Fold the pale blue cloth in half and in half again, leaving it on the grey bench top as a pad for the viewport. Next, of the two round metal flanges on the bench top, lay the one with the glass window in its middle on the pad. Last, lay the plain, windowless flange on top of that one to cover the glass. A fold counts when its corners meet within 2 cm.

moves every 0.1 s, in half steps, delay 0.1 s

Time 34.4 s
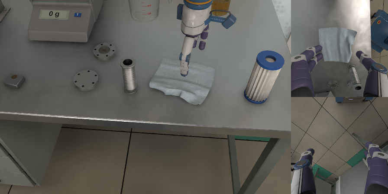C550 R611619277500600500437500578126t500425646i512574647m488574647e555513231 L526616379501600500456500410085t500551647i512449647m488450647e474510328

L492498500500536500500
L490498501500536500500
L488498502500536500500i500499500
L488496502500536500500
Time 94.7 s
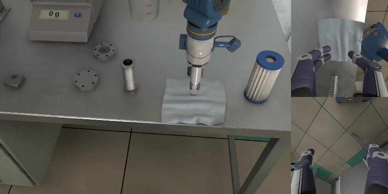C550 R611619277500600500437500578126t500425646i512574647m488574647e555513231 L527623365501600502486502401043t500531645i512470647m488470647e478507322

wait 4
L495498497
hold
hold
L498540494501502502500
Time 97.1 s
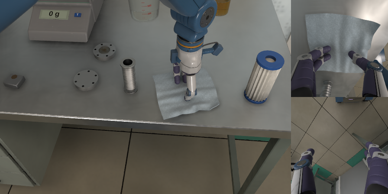C550 R611619276500600500437500578126t500425646i512574647m488574647e555513231 L522638373500600501520501402044t500531645i512471646m488470646e477520330

L471502536502474501500t500500501
L467502543501480502500
L463502549501484502500
L459502552502488501500
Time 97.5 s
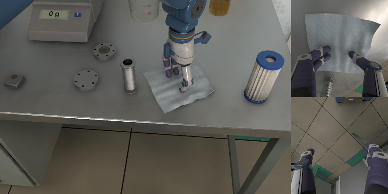C550 R611619276500600500437500578126t500425646i512574647m488574647e555513231 L518637381499600500538501408045t500532646i512470646m488470646e474523334

L458502555502490501500
L455506551501490502500
L454508548501490502500t500498499
L453508544501492504500
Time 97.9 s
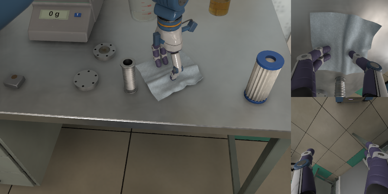C550 R611619276500600500437500578126t500425646i512574647m488574647e555513231 L511637392499600500545500411045t500532646i512470646m488470646e469528338

L465510523
L478508503t500499500
L484508490499498502500i500499501
hold
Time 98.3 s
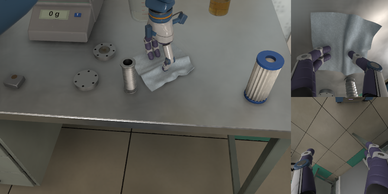C550 R611619277500600500437500578126t500425646i512574647m488574647e555513231 L507638399499600500548501412043t500531645i512470646m488470646e466532341

Lm500500501
hold
hold
Lt500495500i500505500m500505500
L482510482
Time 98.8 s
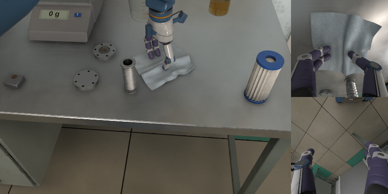C550 R611619277500600500437500578126t500425646i512574647m488574647e555513231 L507637400499600501549501413043t500530645i512470647m488471647e466533341

Li500505500m500506500
Lt500496500i500505500m500505500
Lt500496500i500505500m500505500
Lt500496500i500505500m500505500
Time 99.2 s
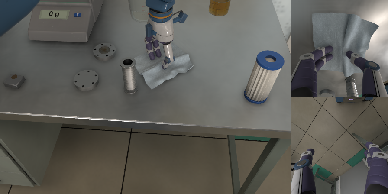C550 R611619277500600500437500578126t500425646i512574647m488574647e555513231 L507638400499600501549501413032t500525645i512476647m488476647e466533341

Lt500496500i500505500m500505500
Lt500496500i500505500m500505500
Lt500496500i500505500m500505500
Lt500496500i500505500m500505500
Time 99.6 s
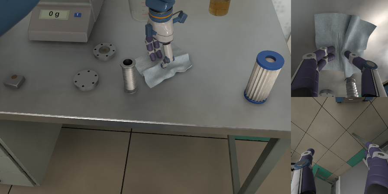C550 R611619277500600500437500578126t500425646i512574647m488574647e555513231 L507638400499600501549501413021t500520645i512481646m488482646e466533341

Li500504500m500505500
Lt500497500i500504500m500505500
Lt500497500i500504500m500505500
Lt500497500i500504500m500504500
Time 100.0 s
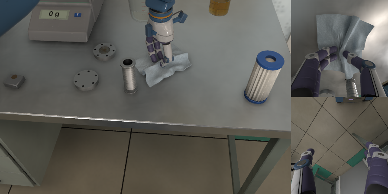C550 R611619277500600500437500578126t500425646i512574647m488574647e555513231 L507638400499600501549501413012t500516645i512487646m488488646e466533341

Lt500497500i500504500m500504500
Lt500497501i500504501m500504501
Li500504500m500504500
Lt500496500i500505500m500505500
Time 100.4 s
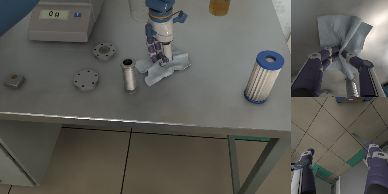C550 R611619277500600500437500578126t500425646i512574647m488574647e555513231 L507637400499600501549501413004t500513645i512491647m488492647e466533341

Lt500495500i500506500m500506500
Lt500495500i500505500m500506500
Lt500499500i500506500
Lt500495498i500504498m500505498
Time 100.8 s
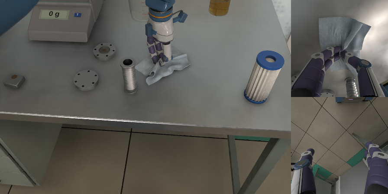C550 R611619276500600500437500578126t500425646i512574647m488574647e555513231 L507637400499600501549501413000t500511647i512496648m488495648e466533341

Lt500491497i500506497m500507497
Lm500507497
Lt500491497
hold
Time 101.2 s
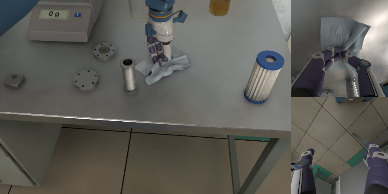C550 R611619276500600500437500578126t500425646i512574647m488574647e555513231 L507637400499600501549501413000t500511646i512496647m488496648e466533341

hold
Lt500497498i500499499m500501498
Lt500513500i500482501m500483500
Lt500528500i500470501m500471500
Lt500530500i500465500m500465500
Lt500528498i500468498m500469498
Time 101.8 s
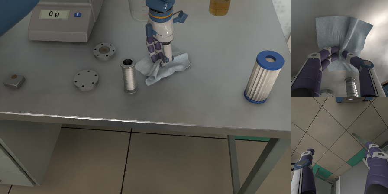C550 R611619276500600500437500578126t500425646i512574647m488574647e555513231 L507637400499600501549501413019t500520646i512485647m488484647e466533341

L482512481t500519498i500476497m500477497
Lt500513498i500483497m500484497
Li500491498m500492498
Lt500492501i500507501m500507501
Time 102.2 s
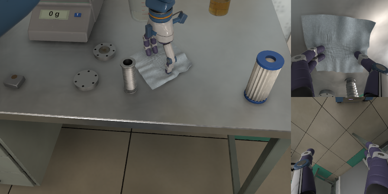C550 R611619277500600500437500578126t500425646i512574647m488574647e555513231 L507638400499600501549501413078t500548644i512453645m488452645e466533341

Lt500478500i500520501m500519501
Lt500466496i500528499m500528499
Lt500469493i500526497m500526497
Lt500480495i500519497m500519497
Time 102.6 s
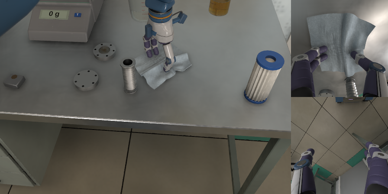C550 R611619276500600500437500578126t500425646i512574647m488574647e555513231 L507638400499600500549501413047t500531644i512467645m488466645e466533341

Lt500493499i500511499m500511499
Lt500502503i500503501m500503501
Lt500505504i500500502m500500502
hold
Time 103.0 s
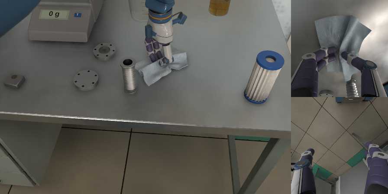C550 R611619277500600500437500578126t500425646i512574647m488574647e555513231 L507638400499600500549501413012t500513640i512484643m488484643e466533341

Lt500504503i500498502m500498502
hold
hold
hold
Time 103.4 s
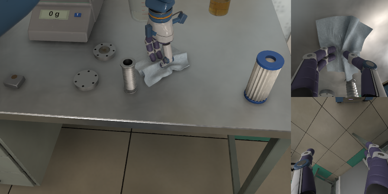C550 R611619277500600500437500578126t500425646i512574647m488574647e555513231 L507638400499600501549501413018t500518644i512483645m488482646e466533341

hold
Lt500503501i500498501m500498501
Lt500512502i500489502m500489502
Lt500523501i500478501m500478501
Lt500526500i500474500m500474500
Lt500523499i500477499m500477499
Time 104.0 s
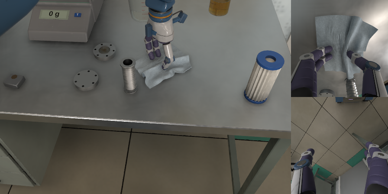C550 R611619276500600500437500578126t500425646i512574647m488574647e555513231 L507637400499600501549501413046t500532646i512470647m488469647e466533341

Lt500516499i500482499m500483499
Lt500508500i500488499m500488499
Lt500500501i500492499
hold
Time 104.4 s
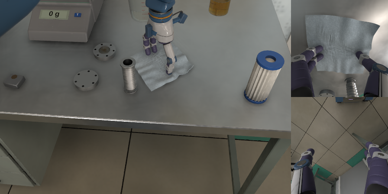C550 R611619277500600500437500578126t500425646i512574647m488574647e555513231 L507638400499600501549501413084t500551645i512450646m488449646e466533341

Lt500492501i500506501m500506501
Lt500485500i500514501m500514501
Lt500478498i500520500m500519500
Lt500480497i500517499m500517499
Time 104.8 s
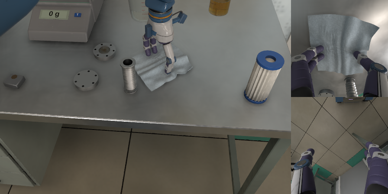C550 R611619276500600500437500578126t500425646i512574647m488574647e555513231 L507638400499600500549501413069t500541646i512456646m488455647e466533341

Lt500483496i500516498m500516498
Lt500491499i500511499m500512499
L484508482t500497500i500507500m500507500
Lt500500502
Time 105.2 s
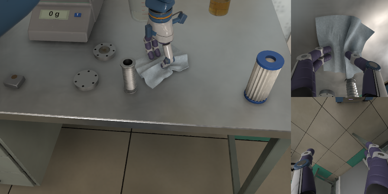C550 R611619277500600500437500578126t500425646i512574647m488574647e555513231 L507638400499600501549501413032t500522643i512473645m488473645e466533341

Li500502501
Lt500501501i500501501
Lt500502501m500500501
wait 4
Lt500502501i500499501
hold
hold
hold
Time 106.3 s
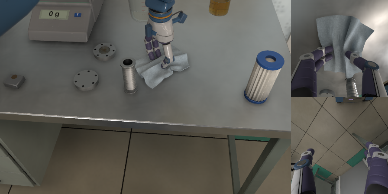C550 R611619277500600500437500578126t500425646i512574647m488574647e555513231 L507638400499600501549501413031t500524645i512476646m488475646e466533341

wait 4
L484496482
L485482484
L485472486
L485470484t500512500i500489500m500490500
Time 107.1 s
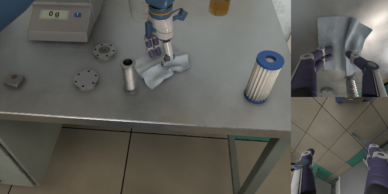C550 R611619277500600500437500578126t500425646i512574647m488574647e555513231 L507635400499600501549501413033t500524645i512475647m488475646e466531341

L485470484t500523500i500479500m500479500
L487470485499500502500
L488470487
L488474487m500495500
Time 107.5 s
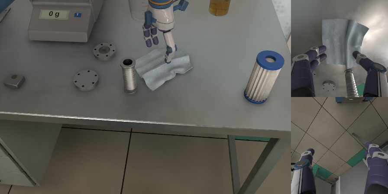C550 R611619277500600500437500578126t500425646i512574647m488574647e555513231 L507627400499600501549501413071t500545645i512457647m488457646e464525340

L486484488
hold
hold
hold
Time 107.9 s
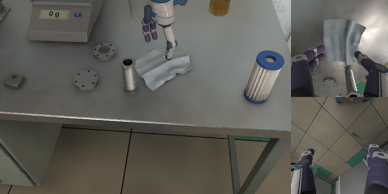C550 R611619277500600500437500578126t500425646i512574647m488574647e555513231 L507624400499600501549501413076t500547645i512454647m488454647e463522340

hold
hold
L491500490
hold
hold
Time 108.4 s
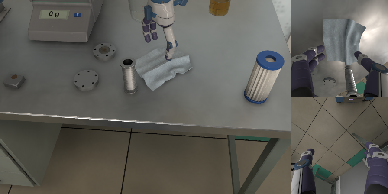C550 R611619277500600500437500578126t500425646i512574647m488574647e555513231 L507624400499600500549501413076t500547645i512454647m488454647e464523340

L488502489
hold
hold
L492536486500498500500
L494570479502498499500
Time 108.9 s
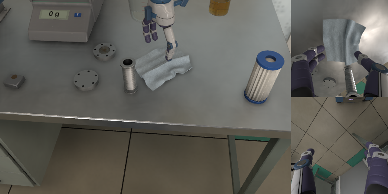C550 R611619277500600500437500578126t500425646i512574647m488574647e555513231 L507625400499600500549501413076t500547645i512454647m488454647e464523340

L492562481
L493534490
L492516494
L489514491500500500500
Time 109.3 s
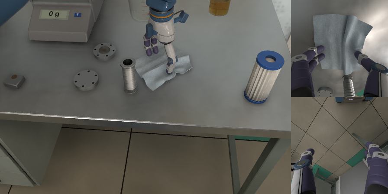C550 R611619277500600500437500578126t500425646i512574647m488574647e555513231 L508636398499600501549501413076t500547645i512454647m488454647e466529340

L489508491
hold
hold
L492506488499484502500
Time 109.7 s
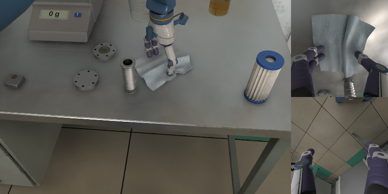C550 R611619276500600500437500578126t500425646i512574647m488574647e555513231 L508638398500600502549501413076t500547645i512454647m488454647e466531340

L494508487497468503500t500499501
L495510485497462503500
L494512481497462503500
L494512479497462505500
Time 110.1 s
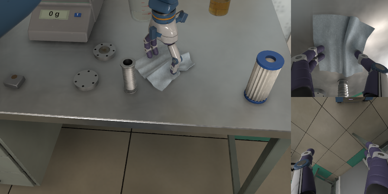C550 R611619276500600500437500578126t500425646i512574647m488574647e555513231 L509638399500600501563501423076t500547646i512454647m488454646e468532340

L492514480497462505500m500501500
L487516479497462505500
L485516477495460506500
L482516476495460506500
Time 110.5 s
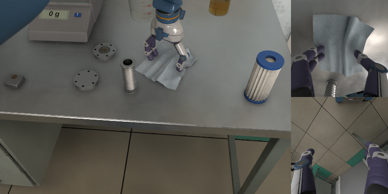C550 R611619276500600500437500578126t500425646i512574647m488574647e555513231 L512638399499600501581501442076t500547646i512454647m488454646e469534339

L480516475495462506500
L477516473496460507500
L477516472496460507500
L476518470495462506500
